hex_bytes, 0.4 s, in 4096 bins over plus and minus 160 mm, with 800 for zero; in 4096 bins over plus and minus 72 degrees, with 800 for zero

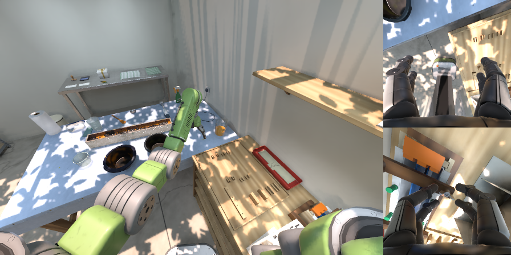R 663 698 -68, 0 100 0, -63 0 -78, 33, tips 19 -25 147, 18 24 146, -18 24 146, -18 -25 146. L 1 552 520, 0 100 0, 100 0 6, 126, tips 18 74 147, 18 -74 147, -18 -74 147, -18 74 147. Base. Camera 850, 0 68 73, 100 0 0

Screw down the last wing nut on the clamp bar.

8007FD7FA7FE7FD305BD0800800800800800800800800800800800800800800800800800800000800800800800800800800800800800800800800800800
